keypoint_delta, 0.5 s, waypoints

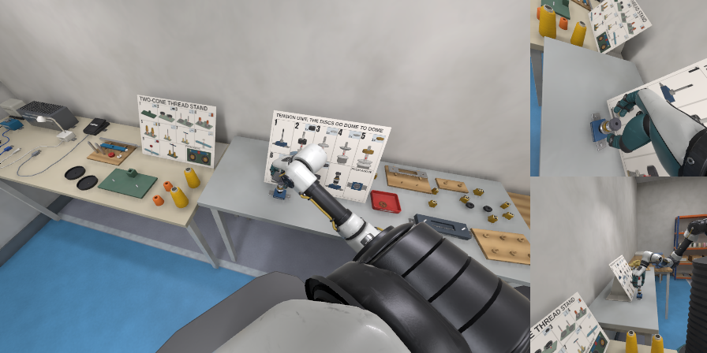R 58 593 473, 1 100 1, -55 0 83, 42, tips 15 19 125, 24 75 125, 6 75 125, -10 40 66, -21 39 59. Base. Head -32 50. Camera 688, 0 77 64, 100 0 0

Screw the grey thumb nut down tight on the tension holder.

R502501502528499535467500461t500500500i500500500r500500500l500500500 B500500500
